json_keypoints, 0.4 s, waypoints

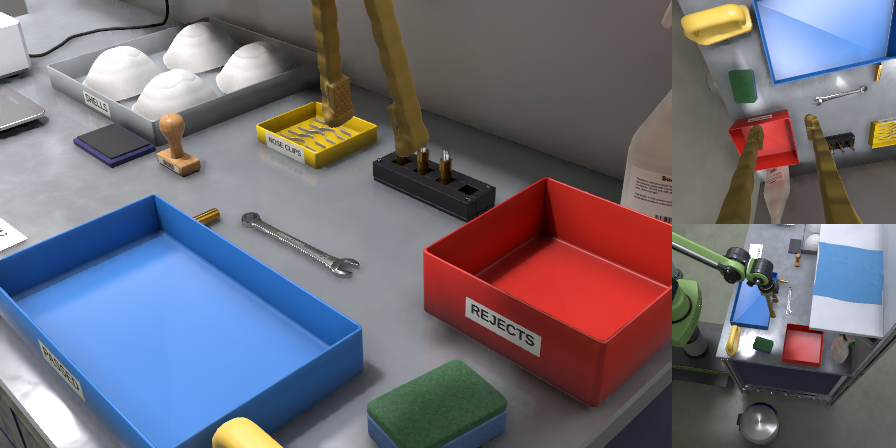R 614 -53 223, 16 -1 -99, 0 100 -1, 64. Camera 225 -467 482, 55 65 -52, 74 -67 -6
{"arm": {"points": [594.3, -51.7, 341.5, 613.9, -94.7, 223.4, 614.3, -10.6, 222.8]}}

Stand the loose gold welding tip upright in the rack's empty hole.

{"arm": {"points": [604.8, 40.2, 305.0, 631.3, -0.8, 188.2, 631.5, 80.3, 187.9]}}
